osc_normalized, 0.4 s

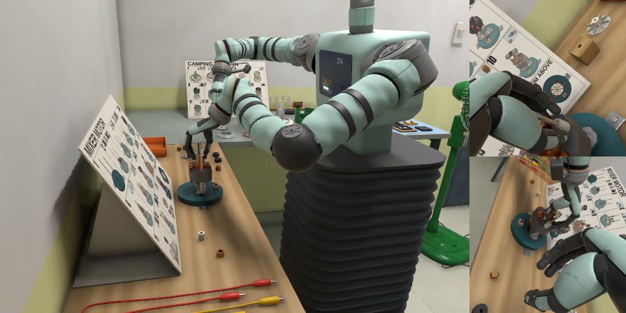R 395 -185 187, 0 0 -100, 47 88 0, 26, tips 13 20 105, 20 58 106, 6 58 105. L 484 6 110, 0 -1 -100, -99 14 0, 17, tips 13 -25 105, 21 -54 106, 5 -54 106. Base. Camera 587 888 452, -21 -91 -36, -98 21 4

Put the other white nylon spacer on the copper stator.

[0.000, 0.000, 0.000, 0.000, 0.000, 0.000, 0.36, 0.000, 0.000, 0.000, 0.000, 0.000, 0.000, 0.000, 0.000, 0.000, 0.001, 0.001, 0.082, 0.000, 0.000, 0.000, 0.59, 0.000, 0.000, 0.000, 0.000, 0.000, 0.000, 0.000, 0.000, 0.000, 0.000, 0.000, 0.000]
